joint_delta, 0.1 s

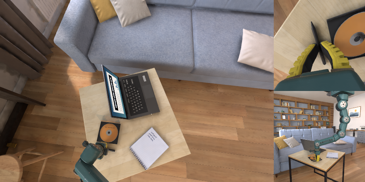R joints -63 -16 17 73 0 -74 -23, 175 205 609, 0 0 -100, 100 -7 0, 8. Torso joints 303. Base. Camera 256 6 1474, 36 4 -93, 11 -99 0

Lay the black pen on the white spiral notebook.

R501497502504500497499494 B500500500
